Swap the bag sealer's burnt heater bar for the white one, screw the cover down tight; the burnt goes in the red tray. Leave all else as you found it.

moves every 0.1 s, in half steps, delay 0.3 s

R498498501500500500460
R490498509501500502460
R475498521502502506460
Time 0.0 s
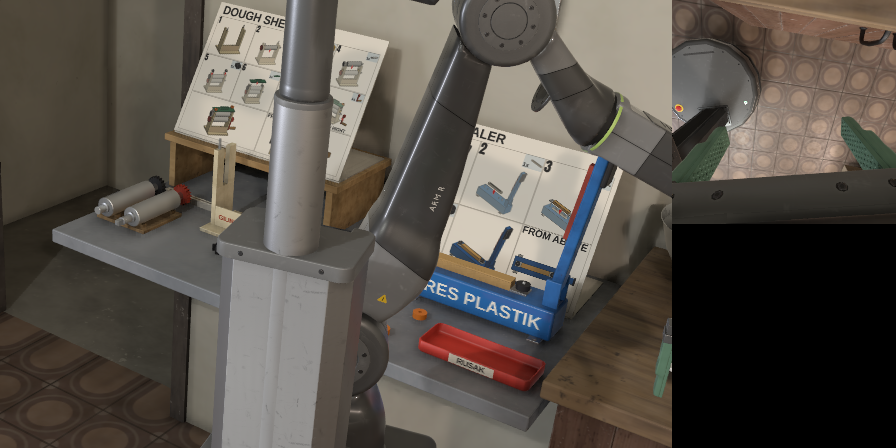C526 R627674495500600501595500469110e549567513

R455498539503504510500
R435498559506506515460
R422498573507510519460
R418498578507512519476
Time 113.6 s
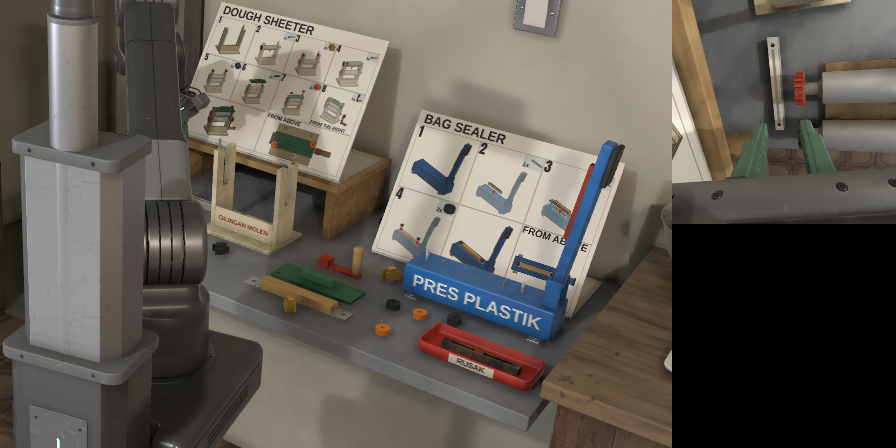C526 R439704740511598517448521417031e435602649

hold
R501510504502500499495
R501526510
R500538515503502497500
R498542517503504497505
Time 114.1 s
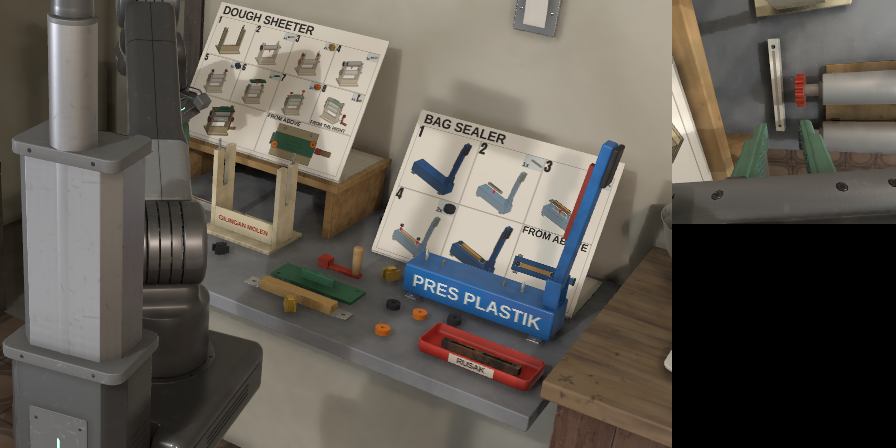C526 R440704740511598517448521417031e436602649

R497532513504502499500
R498522509
R501510504502500499500
R501506502
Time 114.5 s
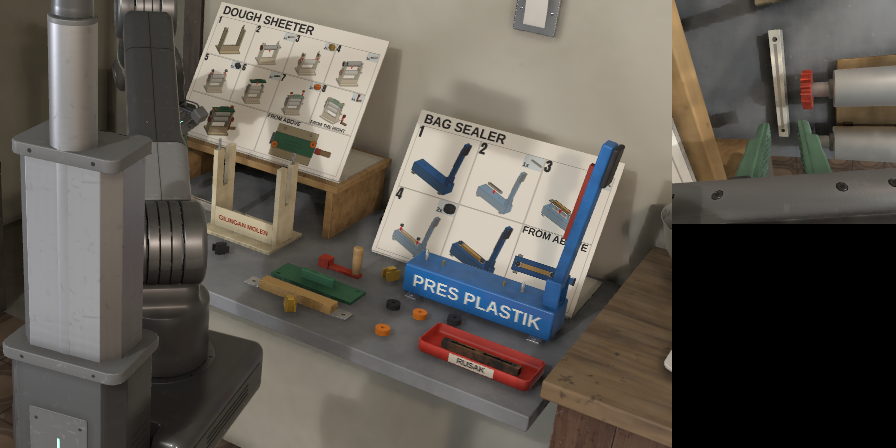C526 R439712744513597519447523418026e434607653

hold
hold
hold
hold
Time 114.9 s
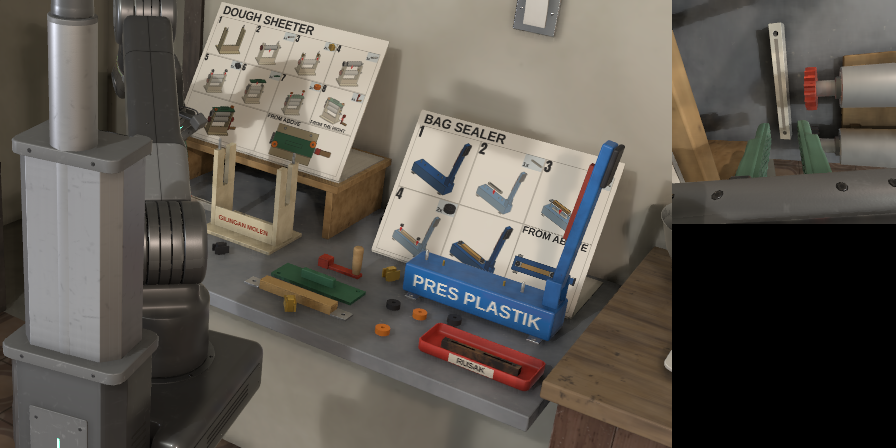C526 R439715745514597520447524419026e434610654

hold
R504510501
R507522502498500501500
R507530504
R505534505499500502500
R505532505
R507530504
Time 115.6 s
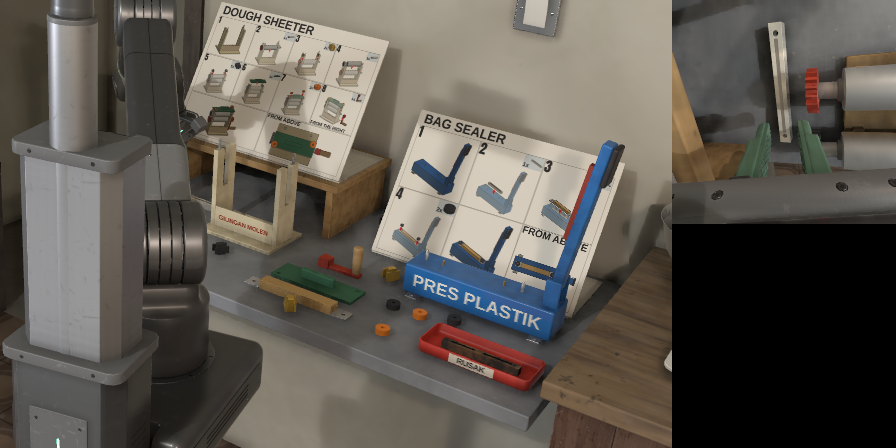C526 R440718746514597519447523418026e434613657

R505524503
R502518501
R502512499
R502506499
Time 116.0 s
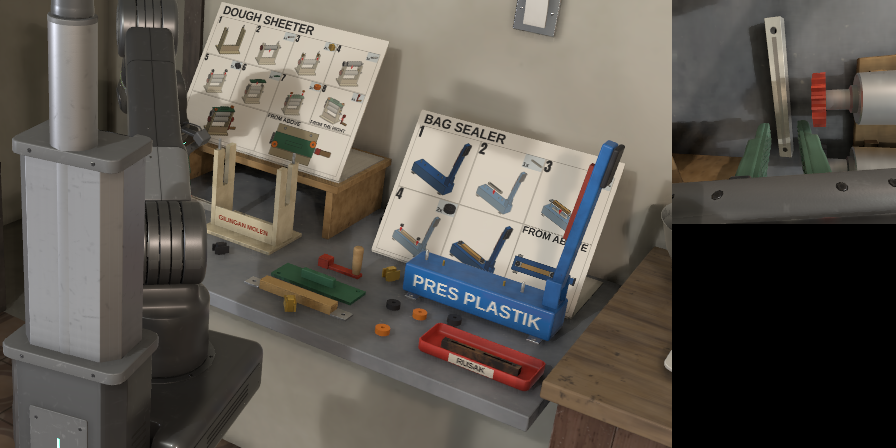C526 R441725747513597518447522418026e434617659

hold
hold
R501498498500500500474
hold
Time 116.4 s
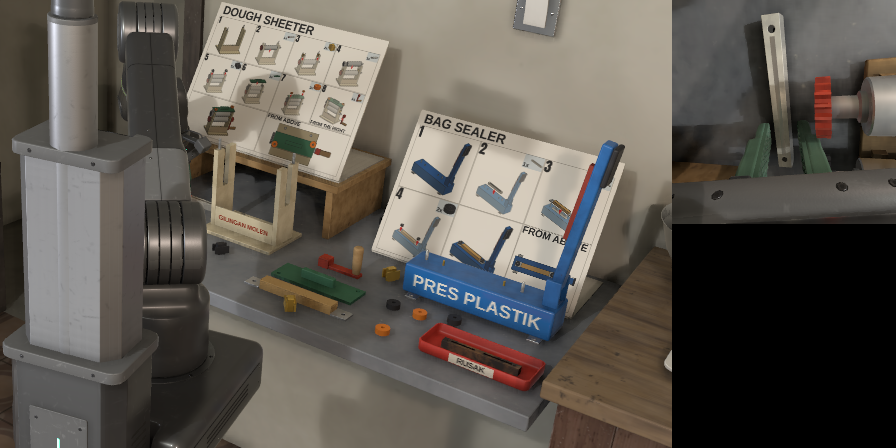C526 R441728748513597518447522418026e434619660

hold
hold
hold
hold
hold
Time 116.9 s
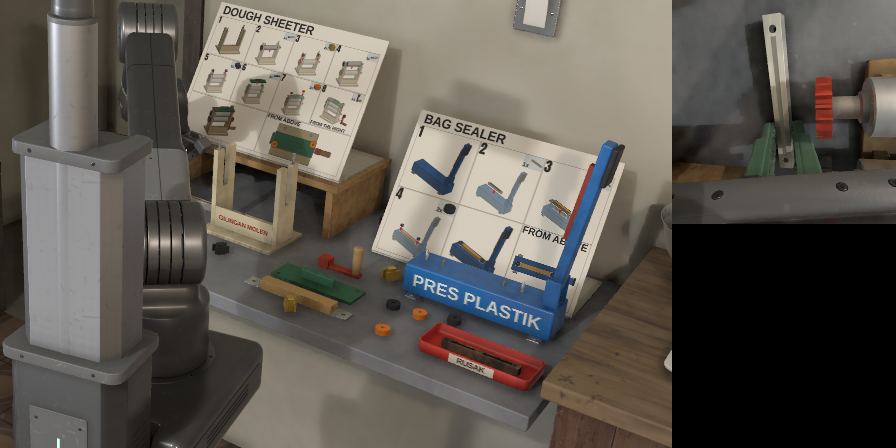C526 R441728748513597518447522418014e434619660

hold
R499490496
R498480494
R496464493
R495454489
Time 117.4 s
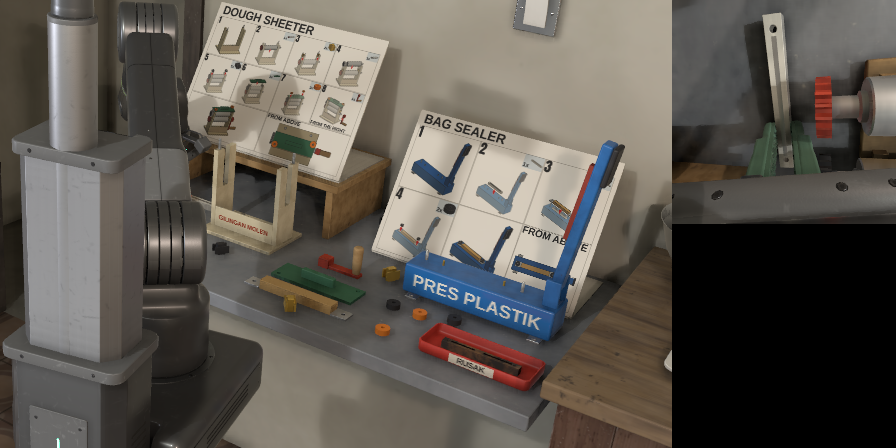C526 R441728747513597518447522418013e434619660

R494448487
R494448487
R495458491
R498472494
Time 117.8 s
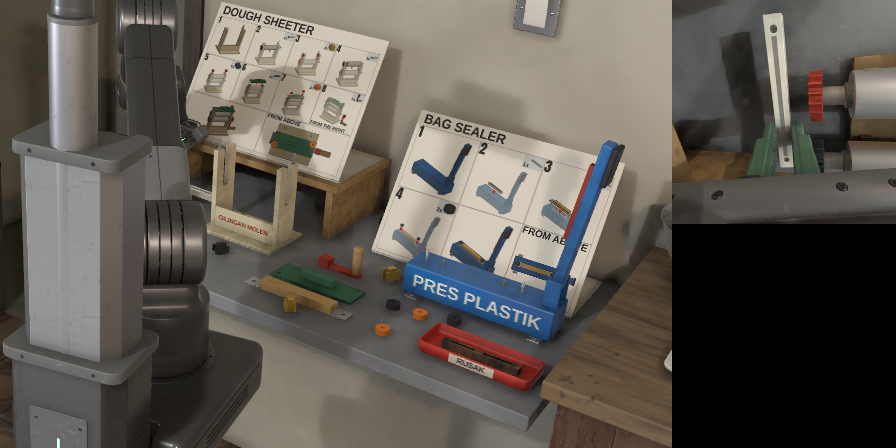C526 R440719746513597519447522418013e434613656

R499482496
R499488496
R501494496
hold
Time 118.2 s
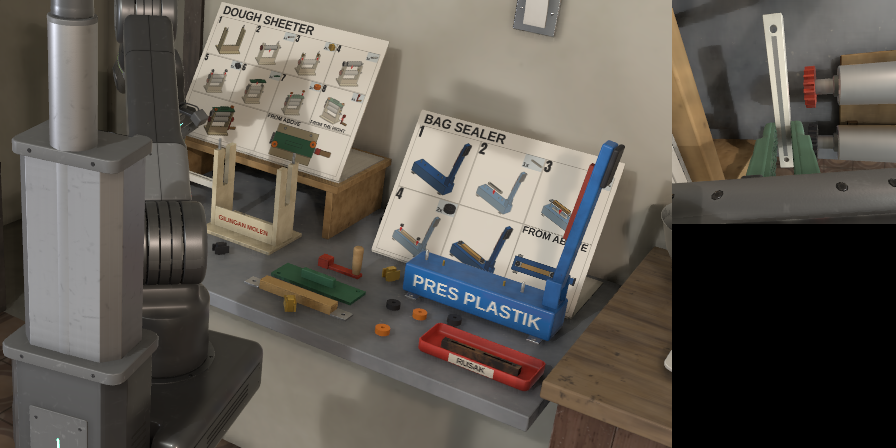C526 R439712745513597518447522418013e434609654

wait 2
R491492484
R480488464
R467482440500500500500
R456480423498500501500
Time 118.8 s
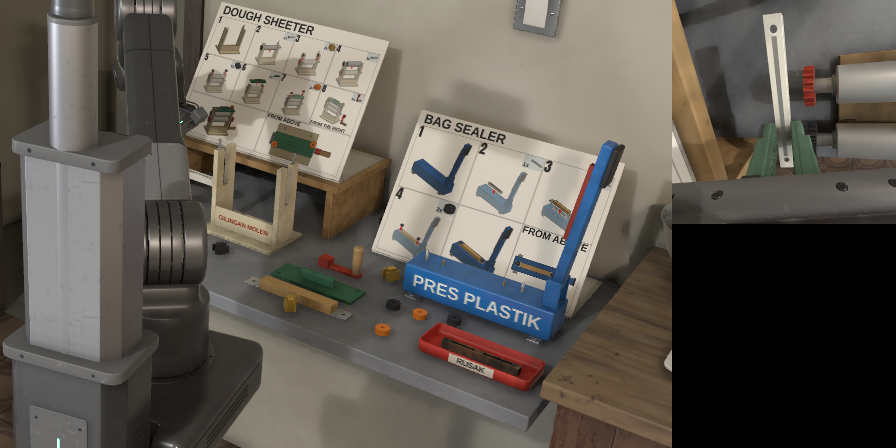C526 R439712744513597518447522418013e434608653

R451478412495500503500
R454478407493500504500
R470476403495500503500
R489478399495500503500
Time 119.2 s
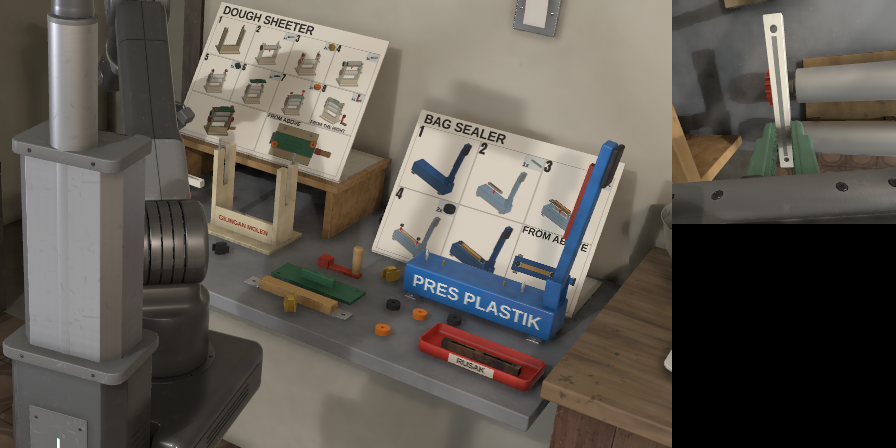C526 R430708730512598518447521418013e430597643

R523482403493500504500
R553488413493500504500
R575492426493500504500
R586496435495500503500
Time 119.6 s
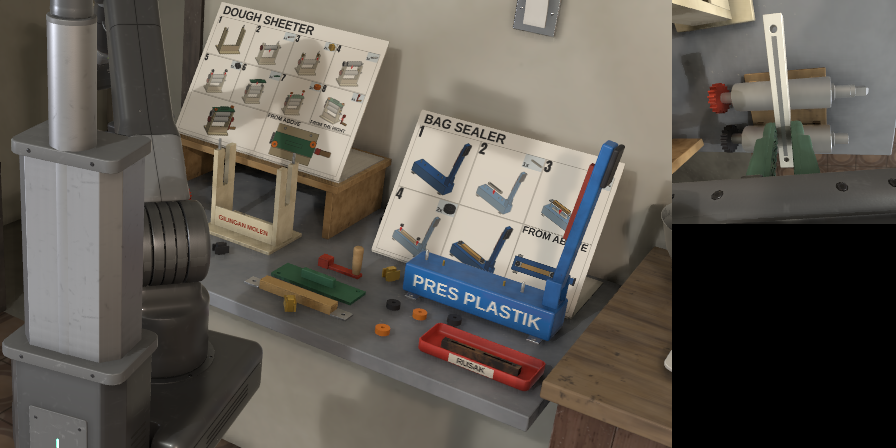C526 R426704709509599514447517417013e431585630

R588498441495500503500
R590498443494500502500
R591498444494500502500
R590498443495500503500
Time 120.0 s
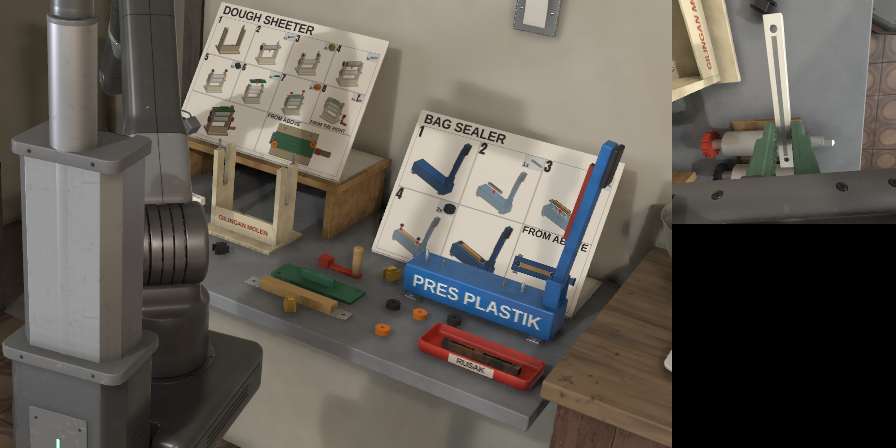C526 R440703695507599510446512417013e438580624

R593500444
R593500446
R591498446499498498500
R591494446
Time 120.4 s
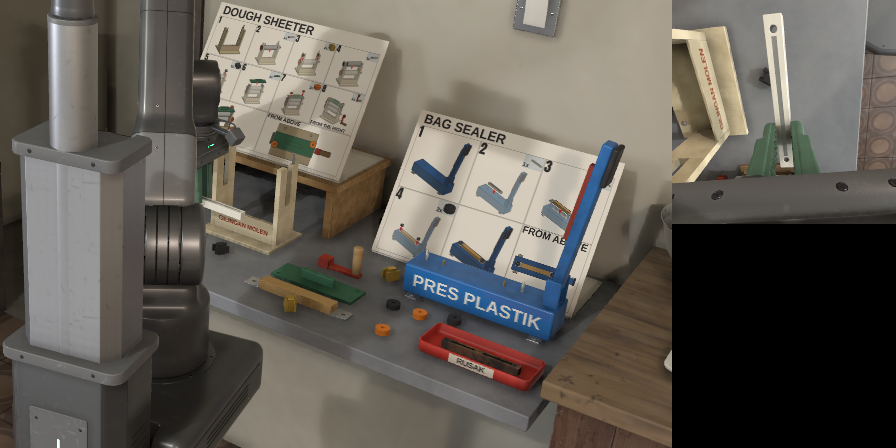C526 R459703683504600506446507416013e448575619

R591496446
R591498446
R591498444
R591496446
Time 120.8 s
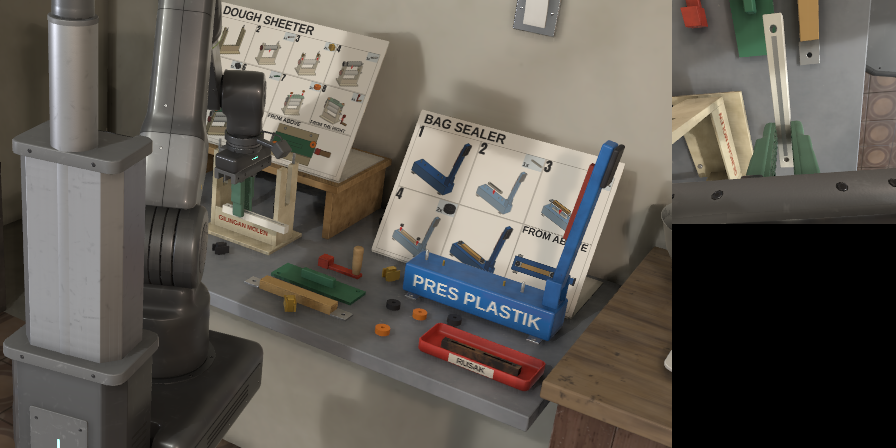C526 R480703672504600506447507416013e458572614

R595496452
R599496459
R603498468
R606500478
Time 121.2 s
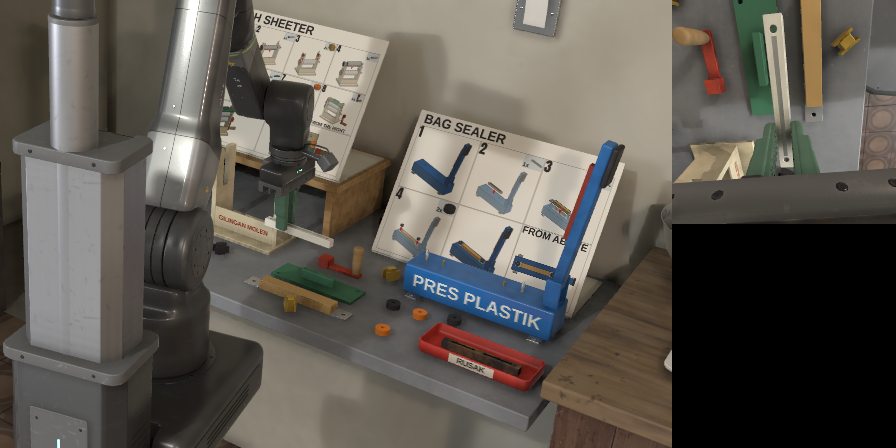C526 R500702660504600506447507416013e467571609

R606500486
R606500494
R604500501499498498500
R603498507
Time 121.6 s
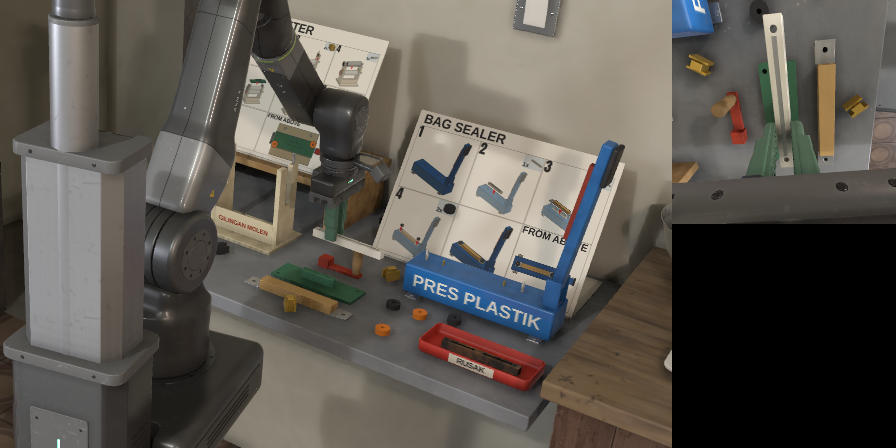C526 R523702653503600506447507416013e478573608

R604498509
R603500507
R603502505
R597502507
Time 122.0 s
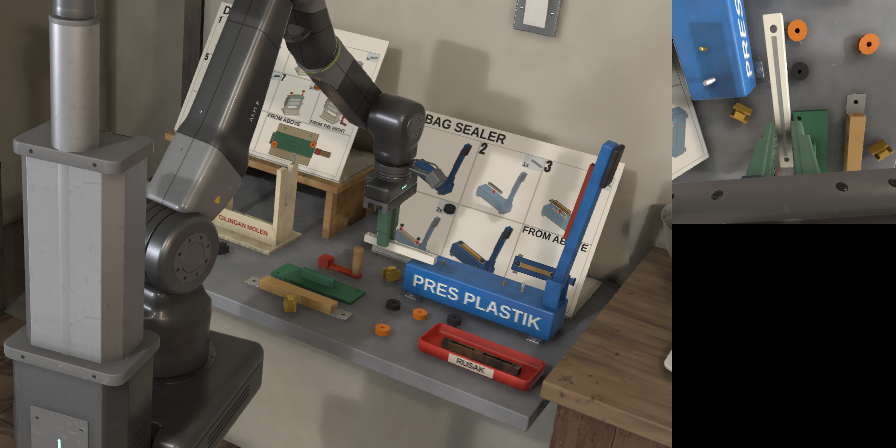C526 R549702653504600506448507415013e494580612

R582508505
R563516502
R535522501
R513522503
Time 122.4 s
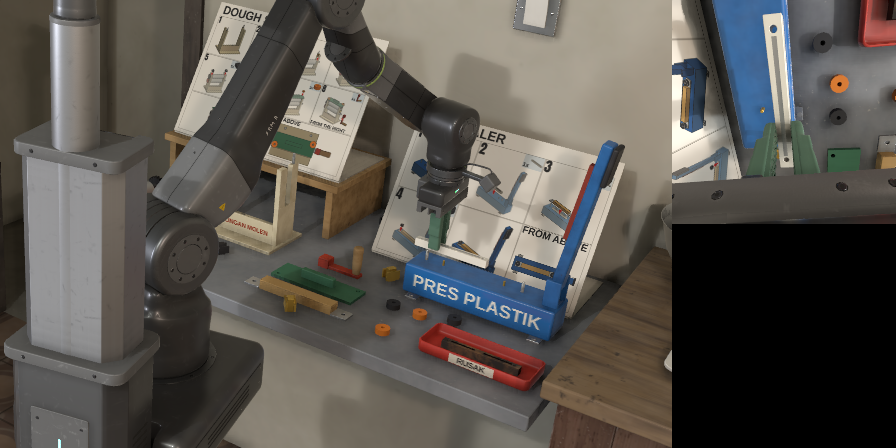C526 R571703655504600506448507415013e507589615

R502516501
R498510499
hold
hold
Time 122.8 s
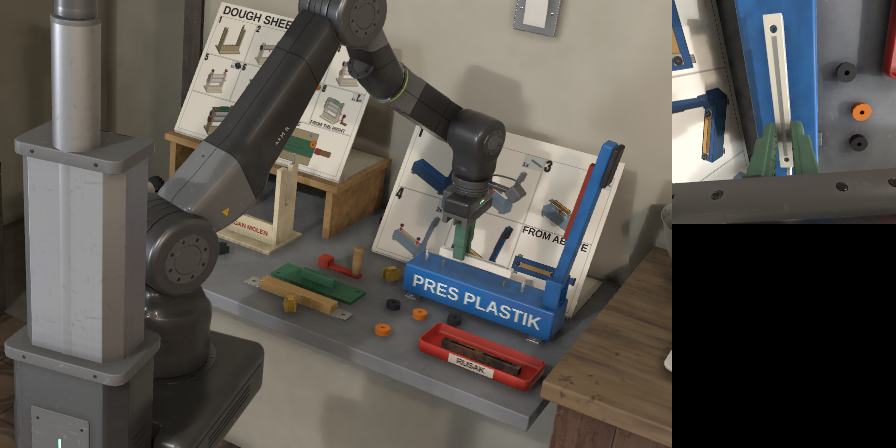C526 R578708656504600506448507415013e512593617

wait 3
R496498501
hold
R496498499
hold
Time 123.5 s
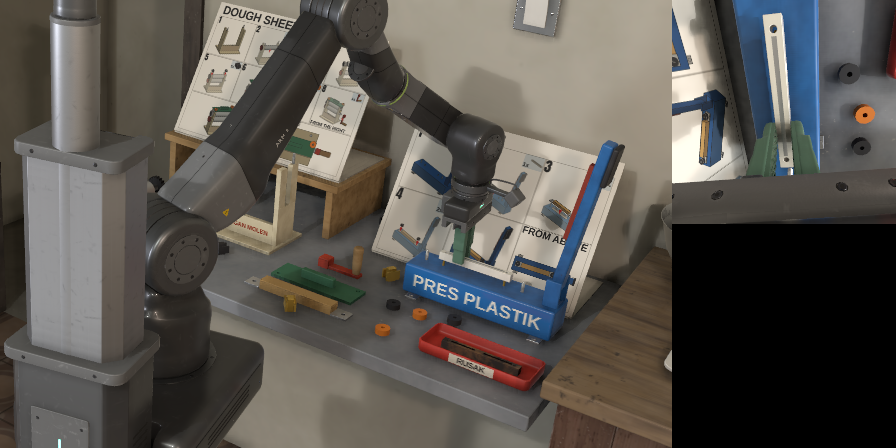C526 R578709656504600506448507415013e512593617

hold
R498498499505500497500
R499500498511500493500
R499500498509500494500
hold
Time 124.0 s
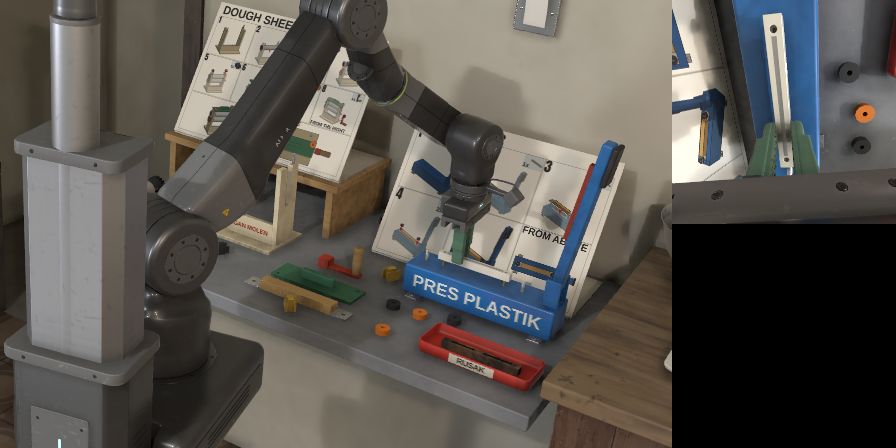C526 R578710656504600506448507415013e511593618

hold
hold
hold
R496498499
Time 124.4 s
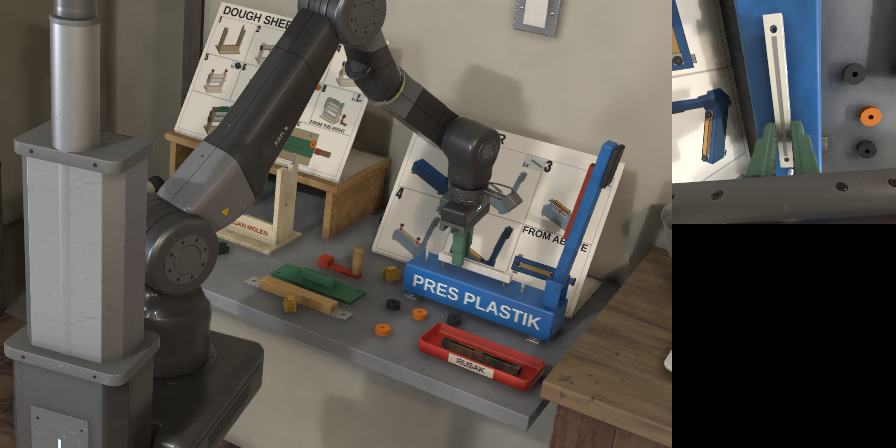C526 R578710656508599511448513416013e511592616

R496500499
R498502499
R498502499
R498502499
R498506499
R498508499
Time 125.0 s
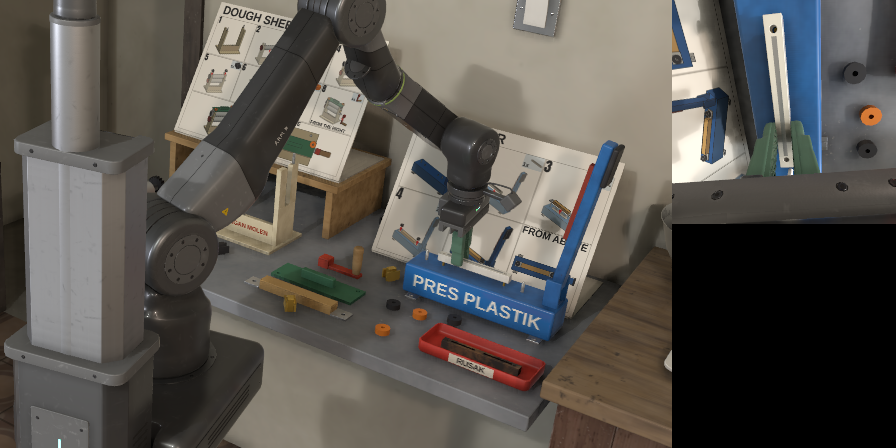C526 R578710656508599511448513416013e511592616

R498508501
R498506501
R498504501
hold
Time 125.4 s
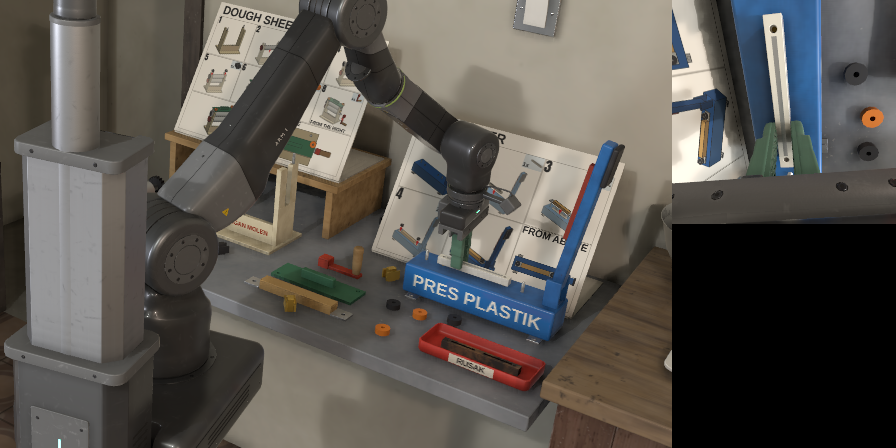C526 R578712656507599511448513416013e511593617

hold
R498502499500500500521
hold
hold
hold
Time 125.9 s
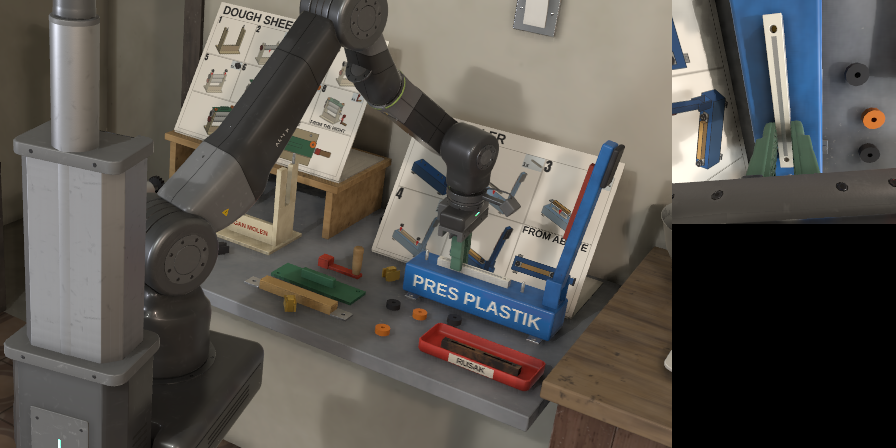C526 R578713656507599511448513416013e512593617

hold
hold
R498488499
R497472497
R484460496500500500507
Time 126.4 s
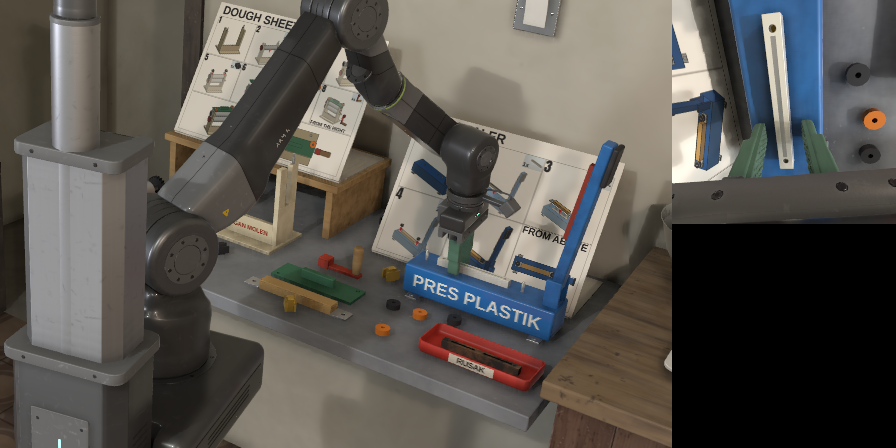C526 R578713656507599511448513416034e512593617

R461454494497500503500
R434462495495500503500
R411476493493500504500
R400490490493500504500
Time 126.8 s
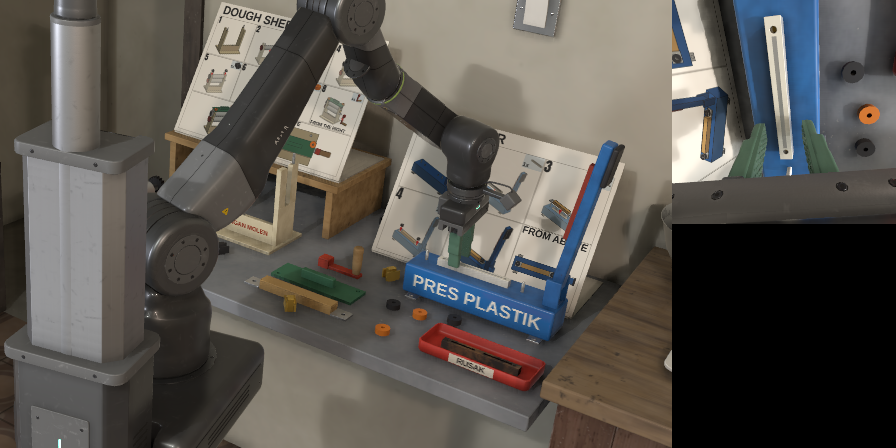C526 R577709656507599511448513416034e509591616

R395498489493500504500
R394500489493500506500
R394500489493500506500
R394500489493500504500
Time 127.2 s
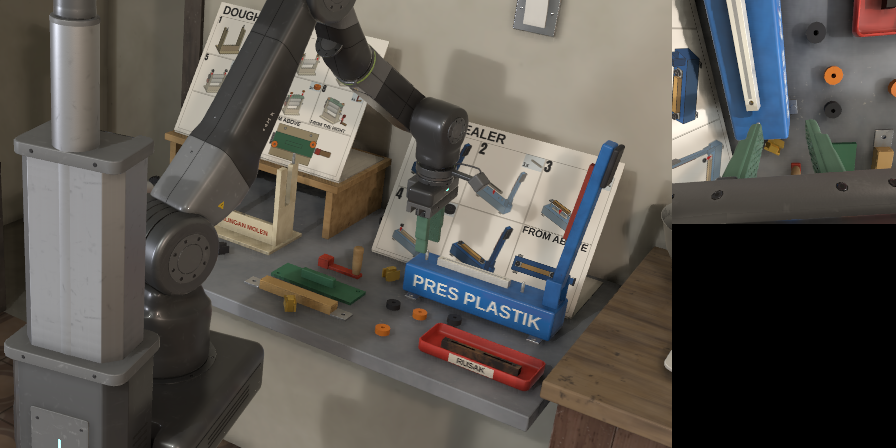C526 R556703654504600505448507415041e495581613

R394498489497500503500
R396498491499500502500
R398496490
R401502494
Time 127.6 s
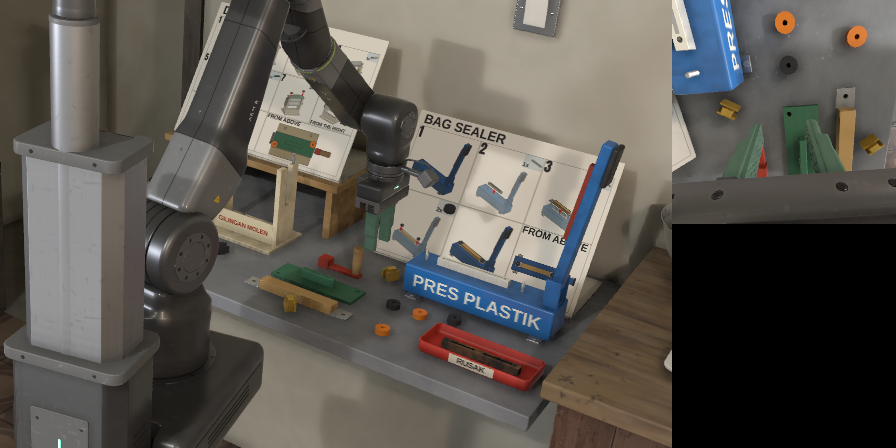C526 R536703652502600500447501415041e486577612

R405512493
R419530493
R441546495
R464550497
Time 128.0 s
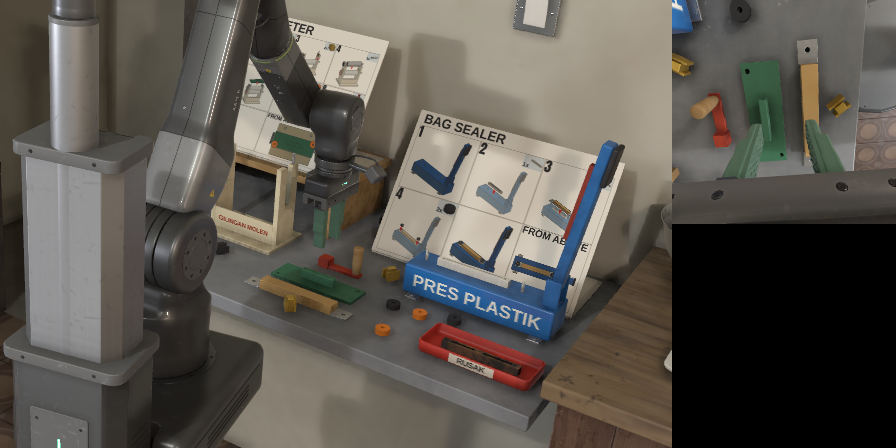C526 R514703650501600500447500415041e475572608

R483542498
R493530498
R496516499
R498506499
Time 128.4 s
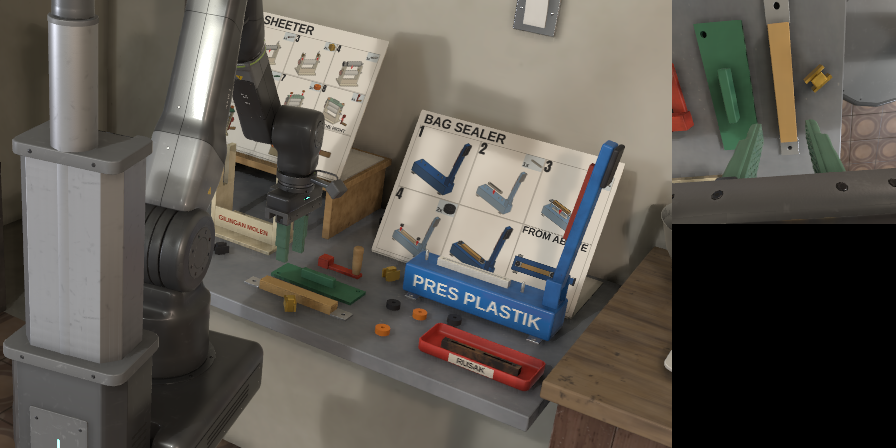C526 R500712649501600500447500415041e470574613

hold
hold
hold
hold
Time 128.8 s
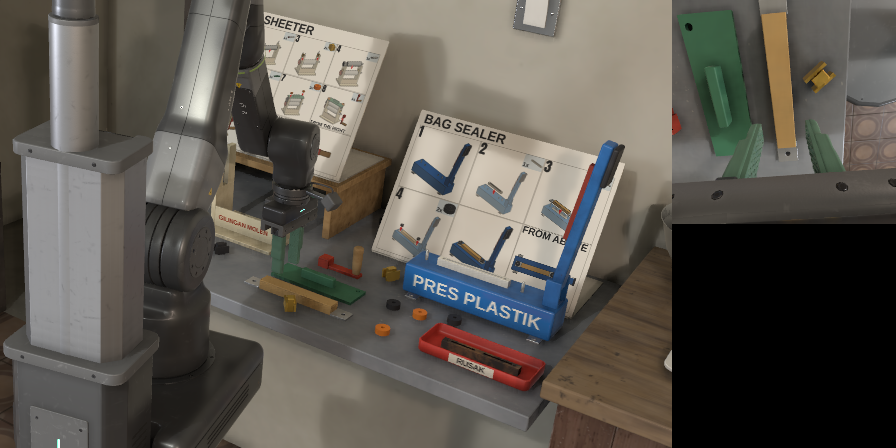C526 R499717649500600500447500415041e471576617

hold
R501500498
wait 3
R498512499
R498528499
R498540501
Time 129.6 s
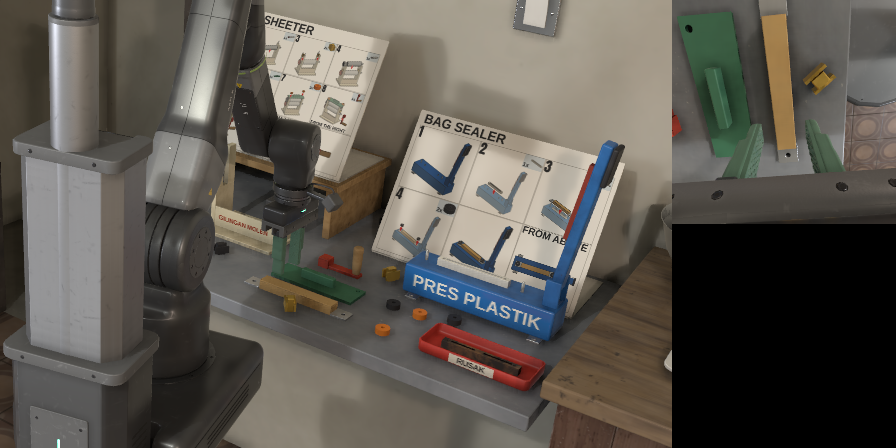C526 R499717649500600500447500415041e471576617

R496542501
R498534499
R499524496
R499514498
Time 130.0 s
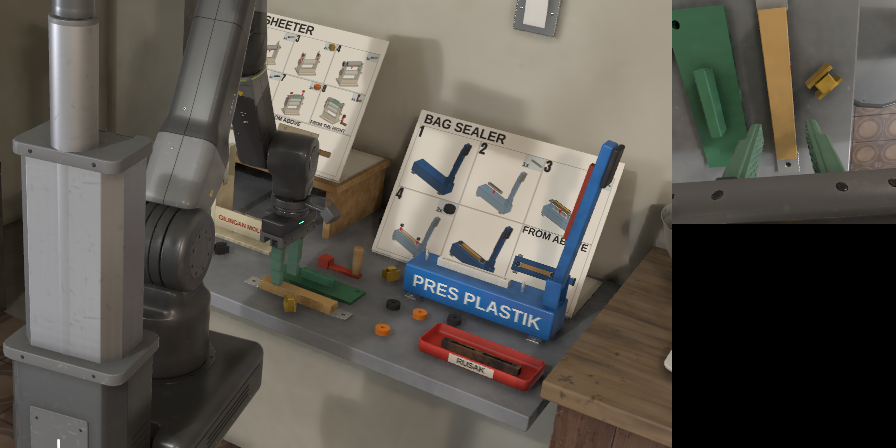C526 R499724649500600500447500415041e473579622

R499506498
R500502500
hold
hold
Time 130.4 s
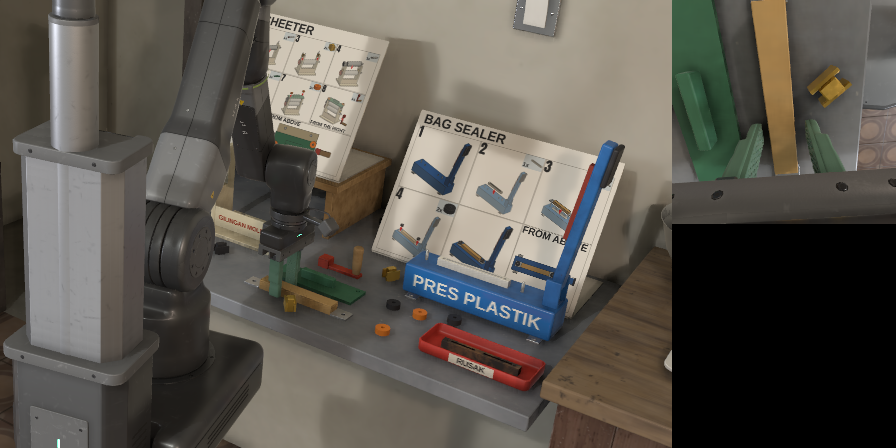C526 R499729649500600500447500415041e475583628

R499498498500498500470
hold
hold
hold
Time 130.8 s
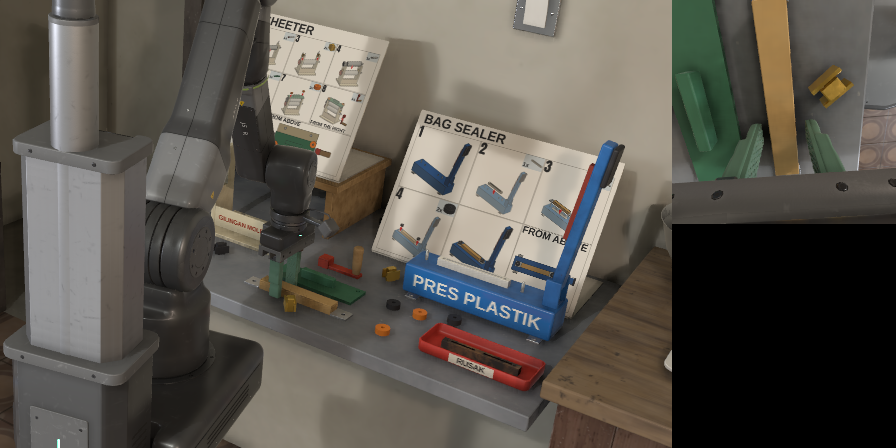C526 R499729649500600500448500415041e475583628

hold
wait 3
R499480498
R498462499
R498458499
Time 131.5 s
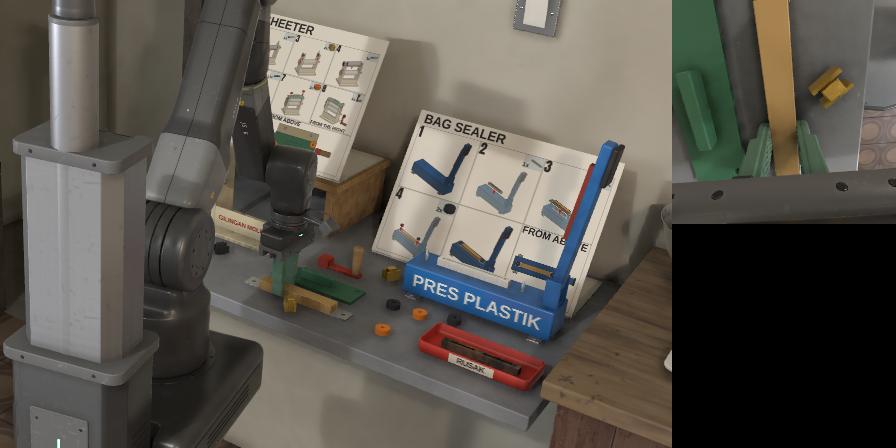C526 R499729649500600500448500415023e475583628

R500462500
R502474499
R499486498
hold
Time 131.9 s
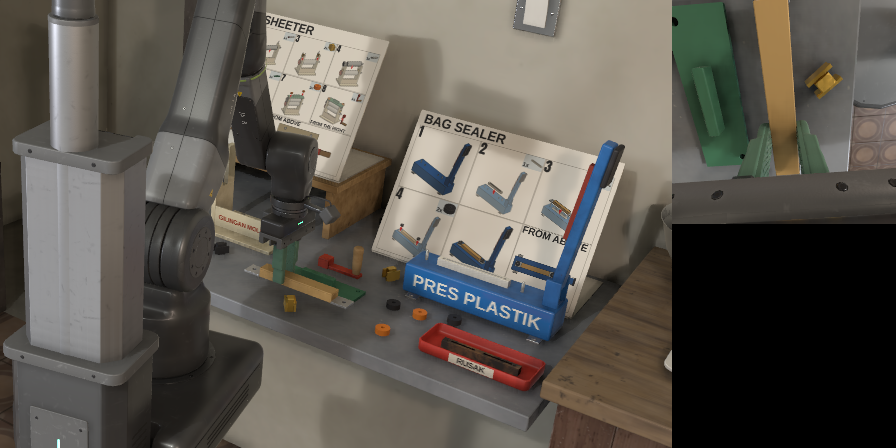C526 R499722649500600500448500415023e473579623

hold
R499498498
hold
R499496498
R501482498
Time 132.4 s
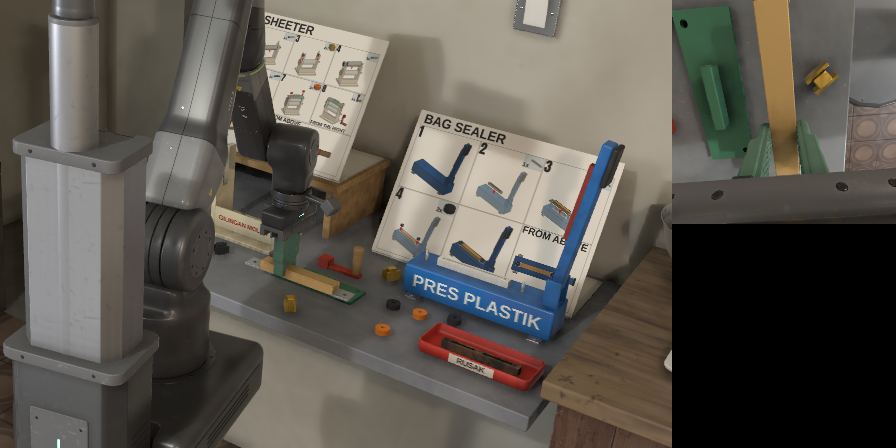C526 R499719649500600500448500415023e472577620

R506462498
R516444500
R532436502
R557448503
R578466506
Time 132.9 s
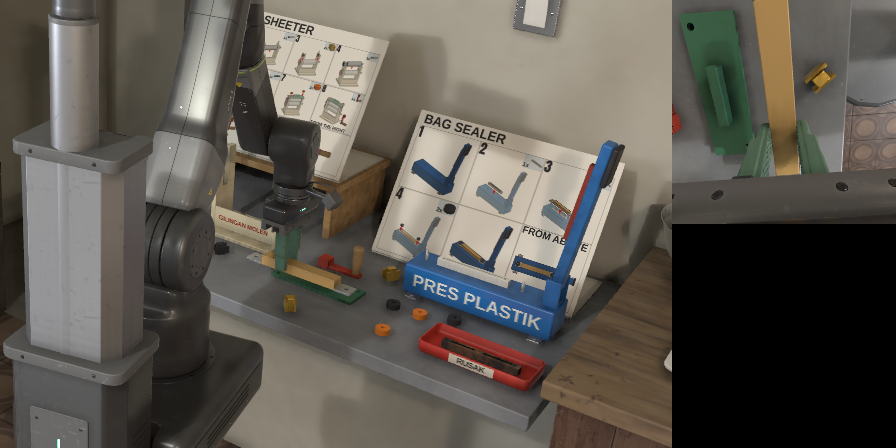C526 R500715649500600500448500415023e471575616

R593484508
R600496508
R603498507
R605498507
